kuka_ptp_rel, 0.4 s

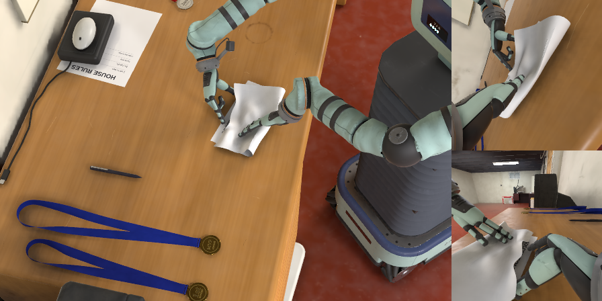R joints 38 49 -32 53 143 -79 -16, 511 -300 762, -35 62 -70, 87 50 1, 57, tips 14 -9 104, 13 86 105, 5 36 63. L joints 79 1 -87 67 60 -74 62, 471 -145 763, 13 33 -93, -66 73 17, 25, tips 47 -87 63, 22 -121 81, 4 -129 85. Torso joints 231. Camera 953 576 2253, -21 -45 -87, -85 52 -6

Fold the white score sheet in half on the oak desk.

R: GRIP(56.5)
R: SET_thumb({thumb_x -2.0, thumb_y 0.5, thumb_z 0.0})
L: PTP_REL {A1 -0.42, A2 -1.89, A3 0.08, A4 -2.96, A5 -2.53, A6 4.74, A7 -2.75}
L: GRIP(24.9)
